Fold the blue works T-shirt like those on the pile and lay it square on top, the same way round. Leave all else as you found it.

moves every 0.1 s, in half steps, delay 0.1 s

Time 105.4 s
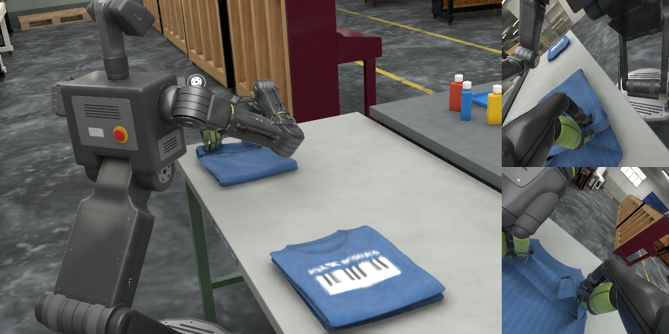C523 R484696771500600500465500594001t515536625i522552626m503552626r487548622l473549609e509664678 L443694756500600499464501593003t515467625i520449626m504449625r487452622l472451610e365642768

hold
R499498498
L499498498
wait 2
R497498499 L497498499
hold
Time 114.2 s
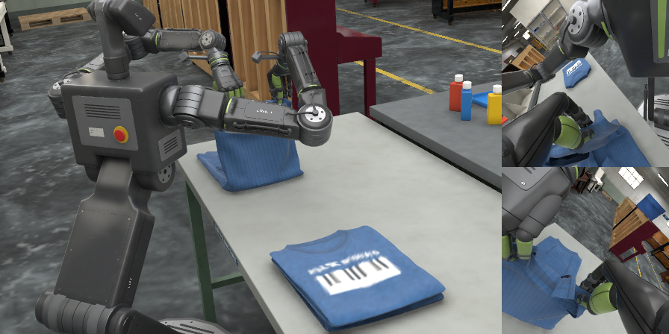C523 R506647715500600500466500594001t515536625i522552626m503552626r487548622l473549609e527639632 L466646699500600499464501593003t515467625i520449626m504449625r487452622l472451610e392599756

R477530555 L477532555
R476534558 L475534556e468518521
R476538558 L474538557503500501500e470522520
R475538556 L475540556e470528520
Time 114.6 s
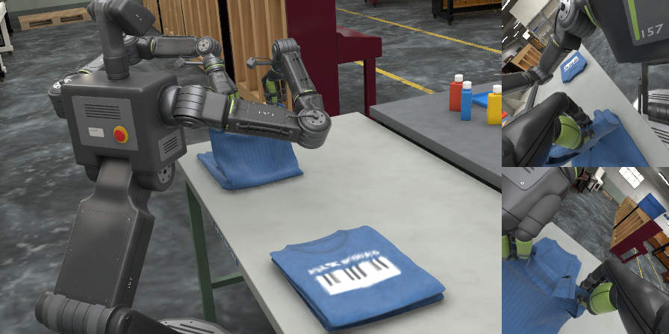C523 R501655728500600499465501594001t515536625i522552626m503552626r487548622l473549609e526646645 L461654712500600499464501593003t515467625i520449626m504449625r487452622l472451610e385605762

R475542556 L474542555e473532518
R477546555 L475544556e472532516
R478548553 L476548554e471530515
R478548550 L477550551e475532513
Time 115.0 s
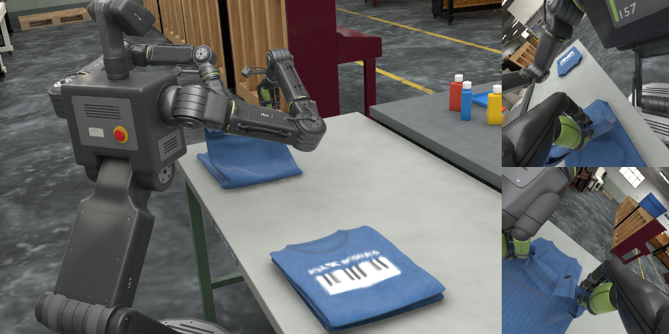C523 R496665741500600500465500594001t515536625i522552626m503552626r487548622l473549609e523652656 L456663725500600500464500593003t515467625i520449626m504449625r487452622l472451610e378612766

R478548550 L479550547e478536510
R481550546 L480550544e483530507
R483550542 L480550542
R483550538 L480550537
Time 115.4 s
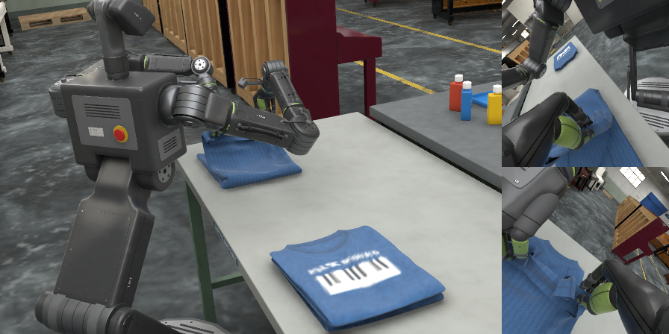C523 R492676752500600500465500594001t515536625i522552626m503552626r487548622l473549609e518657664 L452675736500600500464500593003t515467625i520449626m504449625r487452622l472451610e373619768

R484548532 L483548533
R485548530 L485550530
R487546526 L487548526
R490544522 L489544521e497522499
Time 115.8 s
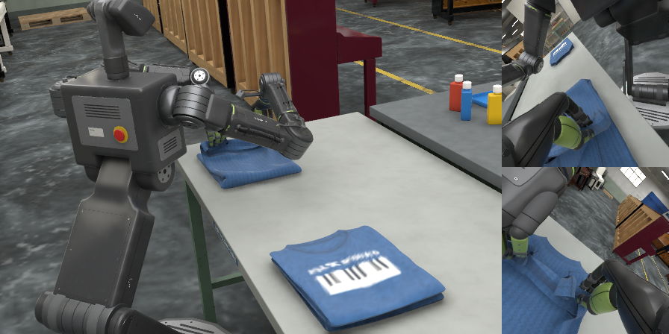C523 R489688760500600500465500594001t515536625i522552626m503552626r487548622l473549609e514662668 L448686743500600500464500593003t515467625i520449626m504449625r487452622l472451610e370626769

R492542514 L490540515e502518499
R494536510 L492536510e499522498
R496520505 L495522503e499514498
hold
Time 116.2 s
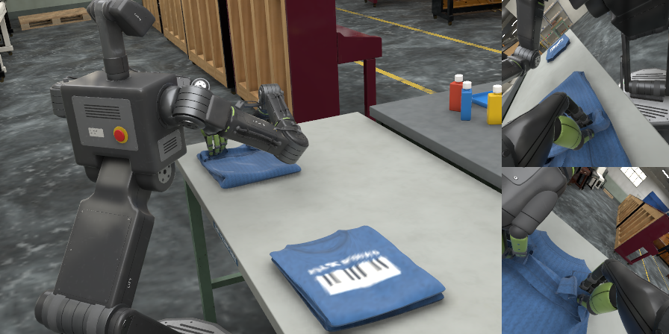C523 R487698764500600500465500594001t515536625i522552626m503552626r487548622l473549609e511666670 L447696747500600500464500593003t515467625i520449626m504449625r487452622l472451610e369631769

L497498499
L497498499
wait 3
R497498499 L498498501
hold
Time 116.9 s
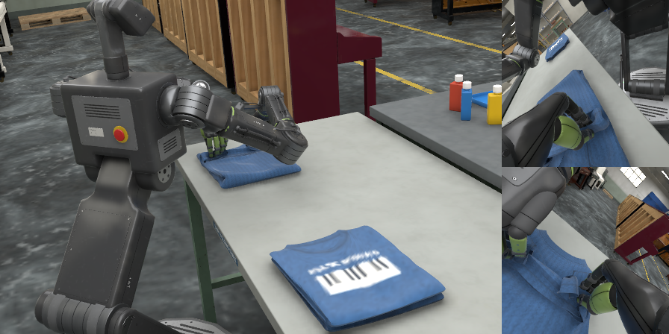C523 R487698764500600500465500594001t515536625i522552626m503552626r487548622l473549609e511666670 L447697748500600500464500593003t515467625i520449626m504449625r487452622l472451610e369631769

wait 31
Rt504532485i497483492m501492495r500502500l499502500 Lt504468486i499517492m501507496r500499500l500498500
Rt501514494i498497497m501503498r500511501l498511501 Lt502484495i500503498m500497499r500492500l499492501
Rt500495499i499512500m501511500r500514500l499517501 Lt501503499i501488501m500489500r499480502l499479501
Rt499488500i499515500m501514500r500515499l500519500 Lt500509500i501484500m499485500r501487500l500484500
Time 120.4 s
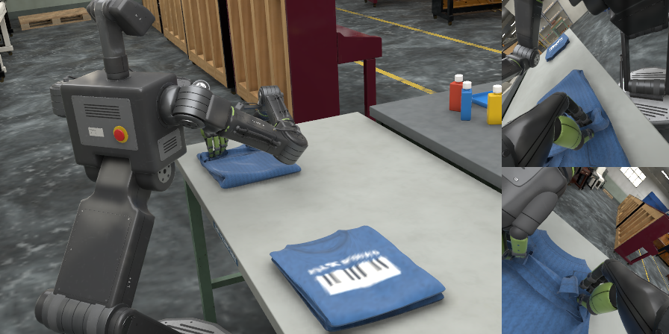C523 R487698764500600500465500594001t516537625i523553626m503553626r487551622l472552610e511666670 L447697748500600500464500593003t515466625i520448626m505447626r487449622l472448610e369631769

Rt500485500i499515499m500514499r501509499l501511499 Lt500512500i500483500m500485500r502492499l501491499
Rt500490500i499508499m500508499r501508500l501506499 Lt500508500i500490499m500492500r501495498l501495499
Rt500497500i499502499m500502500 Lt500502500i500497499m500498500
Ri500499500r500503500 Li500501499
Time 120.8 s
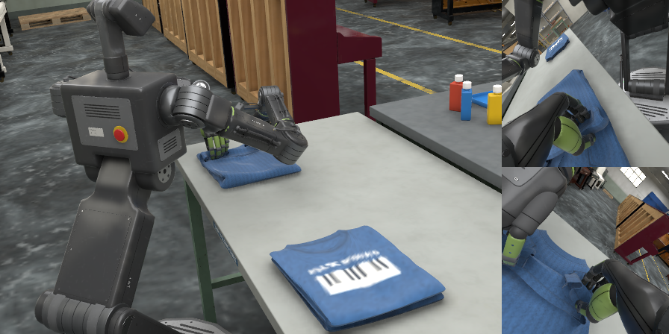C523 R487698764500600500465500594030t515525624i521569625m504569625r488566622l472570609e511666670 L447697748500600500464500593030t515475624i521430626m504431625r488435622l472432610e369631769

hold
R498500501t500501500 L497500499i500501500
R497502502 L497502502
R495502503 L496502505
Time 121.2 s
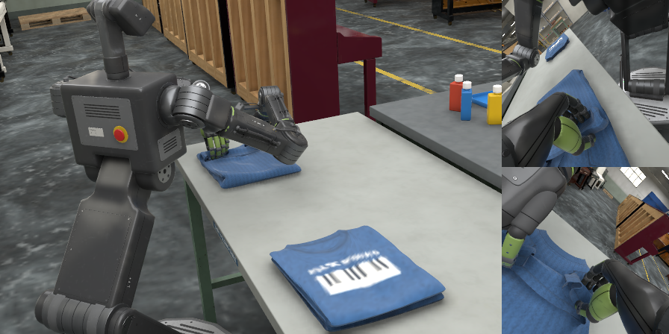C523 R487699764500600500465500594029t515525624i521568625m504568625r488569622l472571609e511666670 L447697748500600500464500593029t515475624i521431625m504432625r487431621l472429610e369631769

R495502508 L495502508
R494500510 L493502509
R492500514 L491502512
R491502517 L491502517
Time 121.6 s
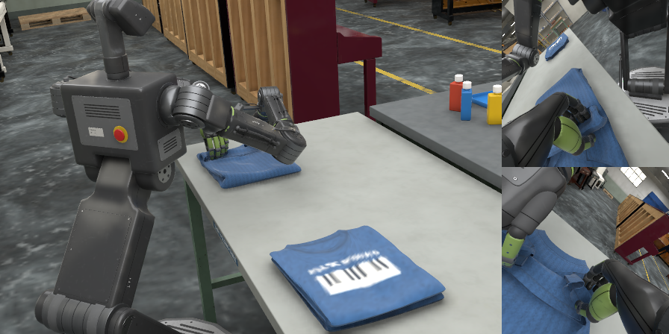C523 R486699766500600500465500594028t515525624i521568625m504568625r488569622l472571609e510667672 L446698750500600500464500593028t515475624i521432625m504432625r487431621l472429610e369632769

R490502518 L491502519
R489500521 L489502521
R488498523 L490500522
R489498525 L489498525
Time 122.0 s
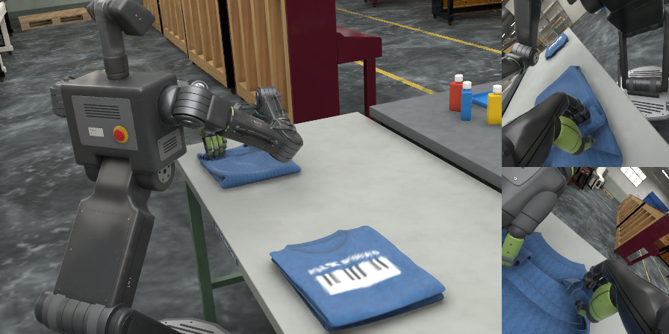C523 R485700771500600500465500594028t515525624i521568625m504568625r488569622l472571609e508667676 L444699754500600500464500593028t515475624i521432625m504431625r487431621l472429610e367633769

R487498526 L487498526
R486498527 L487500529
R488496528 L486498527
R488494528 L486494527e501494502
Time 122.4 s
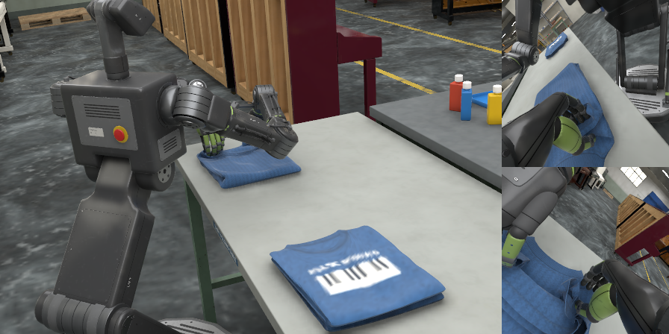C523 R482700777500600500465500594028t515525624i521568625m504568625r488569622l472571609e505666681 L442699761500600500464500593028t515475624i521431625m504431625r487431621l472429610e366634769

R486490527 L487490529
R487488526 L488488528
R488480523 L490482522
R491474519 L491474519
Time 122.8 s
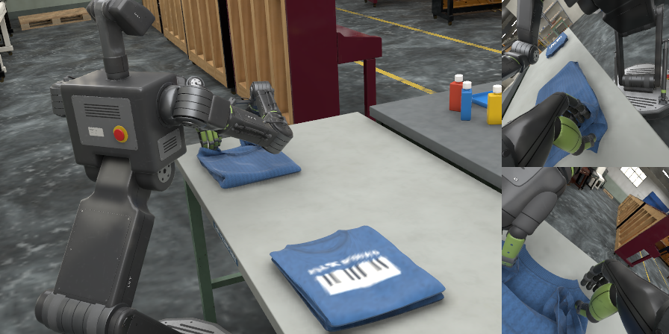C523 R480699783500600500465500594028t515525624i521568625m504568625r488569622l472571609e501664688 L439697767500600500464500593028t515475624i521432625m504432625r487431621l472429610e365632770

R492468514 L492468514
R496466509 L494466510
R496472505 L498474504
L498488501
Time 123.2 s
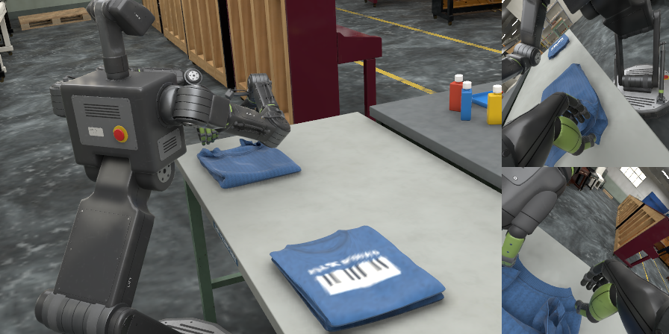C523 R479692787500600500465500594028t515525624i521568625m504568625r488569622l472571609e500661692 L438691770500600500464500593028t515475624i521432625m504432625r487431621l472429610e364630770

hold
L499498498
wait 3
R501498497
hold
hold
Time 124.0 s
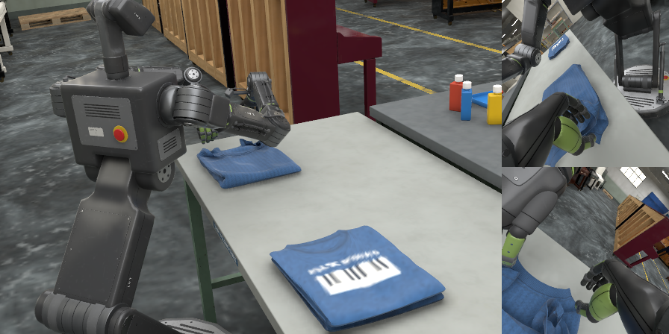C523 R479692787500600500465500594028t515525624i521568625m504568625r488569622l472571609e500660692 L438690770500600500464500593028t515475624i521432625m504432625r487431621l472429610e364629770

hold
R500498493m500499500r500498500l500499500 L501498495t500499500m500501500r500501500l501502500
R504498475t500504500i500496500m500495500r500495500l500495500 L509498481t500495500i500504500m500505500r500504500l501506500
R509498453m500495500r500495500 L523498463m500505500e520496498
R516500433t500504500i500496500m500495500r500495500l500495500 L532498448t500495500i500504500m500505500r500504500l500505499e526496496
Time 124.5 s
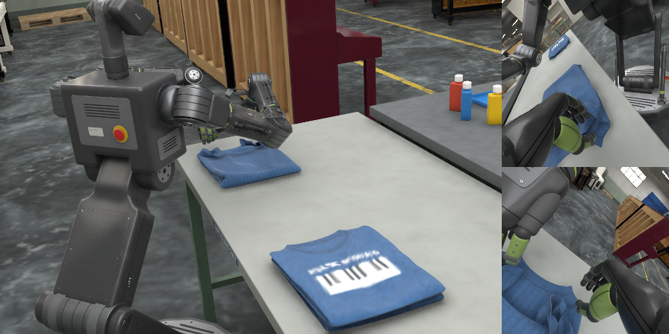C523 R479692783501600500465500594024t515527624i521567625m504566625r488566622l472568609e501661690 L440691768500600500464500593023t515472624i521433625m504434625r487433621l473433610e364629770

R518500420t500503500i500496500m500496500r500496500l500496500 L539498440t500496500i500504500m500504500r500504500e532498495
R517500415t500503500i500496500 L540500437i500501500m500501500r500504500
R517500418t500501500i500499500m500499500 L538500438t501490497i500505499m500503499
R514500429t500505499i500498499m500498499 L533500446t500497499i500501499m500501499
